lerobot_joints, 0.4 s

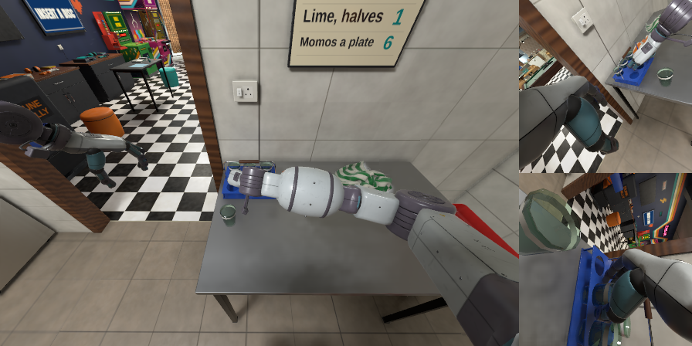R joints 76 28 -81 109 16 -69 15, 704 54 930, 52 -32 -79, 53 85 1, 57, tips 22 18 153, 30 94 155, 5 96 155. L joints 49 87 -30 116 94 -56 -8, 580 432 1115, 0 0 -100, -82 57 0, 80, tips 22 -8 153, 30 -108 155, 5 -108 154. Torso joints 521. Base. Head 0 43. Camera 168 0 1500, 73 0 -68, 0 -100 0
{"right_j1.pos": 76.2, "right_j2.pos": 28.3, "right_j3.pos": -81.1, "right_j4.pos": 109.4, "right_j5.pos": 16.5, "right_j6.pos": -68.6, "right_j7.pos": 15.4, "right_grip.pos": 48, "right_thumb_x.pos": 21.6, "right_thumb_y.pos": 17.7, "right_thumb_z.pos": 153.4, "right_index_x.pos": 30.1, "right_index_y.pos": 93.7, "right_index_z.pos": 154.8, "right_middle_x.pos": 5.1, "right_middle_y.pos": 96.3, "right_middle_z.pos": 155.0, "left_j1.pos": 49.5, "left_j2.pos": 87.1, "left_j3.pos": -30.3, "left_j4.pos": 116.2, "left_j5.pos": 93.9, "left_j6.pos": -56.3, "left_j7.pos": -8.3, "left_grip.pos": 67, "left_thumb_x.pos": 21.6, "left_thumb_y.pos": -7.9, "left_thumb_z.pos": 153.4, "left_index_x.pos": 30.1, "left_index_y.pos": -107.7, "left_index_z.pos": 154.8, "left_middle_x.pos": 5.3, "left_middle_y.pos": -108.0, "left_middle_z.pos": 154.4, "t1.pos": 521.1, "forward.pos": 0.0, "left.pos": 0.0, "turn_left.pos": 0.0, "pan.pos": 0.0, "tilt.pos": 43.0}

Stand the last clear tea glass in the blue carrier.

{"right_j1.pos": 76.2, "right_j2.pos": 28.4, "right_j3.pos": -81.0, "right_j4.pos": 109.6, "right_j5.pos": 16.6, "right_j6.pos": -68.8, "right_j7.pos": 15.4, "right_grip.pos": 56, "right_thumb_x.pos": 21.5, "right_thumb_y.pos": 14.8, "right_thumb_z.pos": 153.4, "right_index_x.pos": 30.1, "right_index_y.pos": 101.0, "right_index_z.pos": 154.8, "right_middle_x.pos": 5.3, "right_middle_y.pos": 101.6, "right_middle_z.pos": 154.9, "left_j1.pos": 49.5, "left_j2.pos": 87.1, "left_j3.pos": -30.3, "left_j4.pos": 116.2, "left_j5.pos": 93.9, "left_j6.pos": -56.3, "left_j7.pos": -8.3, "left_grip.pos": 67, "left_thumb_x.pos": 21.7, "left_thumb_y.pos": -7.6, "left_thumb_z.pos": 153.4, "left_index_x.pos": 30.1, "left_index_y.pos": -107.9, "left_index_z.pos": 154.8, "left_middle_x.pos": 5.4, "left_middle_y.pos": -108.2, "left_middle_z.pos": 154.4, "t1.pos": 521.1, "forward.pos": 0.1, "left.pos": 0.1, "turn_left.pos": 0.0, "pan.pos": 0.0, "tilt.pos": 43.0}
